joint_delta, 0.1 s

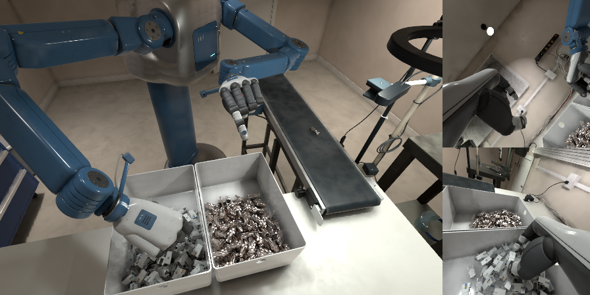R joints 27 105 -53 97 140 -35 -36, 552 -686 126, -3 26 -96, 99 17 1, 20, tips 22 37 177, 22 93 178, 9 64 89, -14 61 79, -31 60 72. L joints 73 -1 -86 107 -15 -57 66, 611 -430 341, 67 -52 -52, -20 55 -81, 30, tips 21 -31 176, 22 -103 178, 9 -62 105, -14 -57 94, -30 -55 84. Torso joints 455. Camera 826 -852 745, -40 59 -70, 83 55 -2

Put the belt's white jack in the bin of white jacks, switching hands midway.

R489536546510511466524511t500491500i499511500m500497507r500497506l500497505 L501500501501501499500501t500500500i499501500m500500500r500500500l500500500 T499
